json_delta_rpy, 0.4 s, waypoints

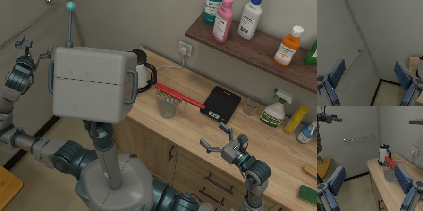R 319 -224 434, 40 91 -7, 91 -41 -9, 96. L 341 534 558, 92 37 -13, 30 -88 -37, 96. Base. Camera -232 -257 1400, 50 22 -84, 42 -91 1

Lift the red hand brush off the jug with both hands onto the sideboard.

{"right": {"position": {"x": 59.8, "y": 28.8, "z": -32.3}, "rotation": {"roll": -13.0, "pitch": 2.6, "yaw": 3.7}}, "left": {"position": {"x": 24.5, "y": -34.3, "z": -143.4}, "rotation": {"roll": -0.2, "pitch": -8.8, "yaw": -23.9}}, "base": {"forward": 0.0, "left": 2.0, "turn_left": 0.0}}
